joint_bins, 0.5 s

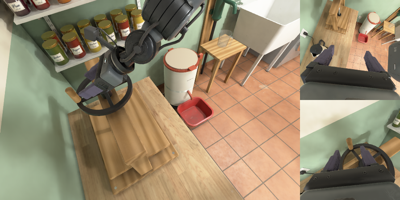R joints -42 135 19 87 -28 -18 -30, 703 -540 1336, 78 -37 -51, -43 -90 0, 63. L joints 117 37 -72 91 -84 42 -102, 464 71 1526, -1 -64 -77, -100 -7 7, 94. Torso joints 678. Camera 649 -193 1636, -20 -54 -81, -88 47 -10

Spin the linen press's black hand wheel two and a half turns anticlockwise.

65 153 141 42 154 164 128 116 128 128 128 128 128 128 128 255 128
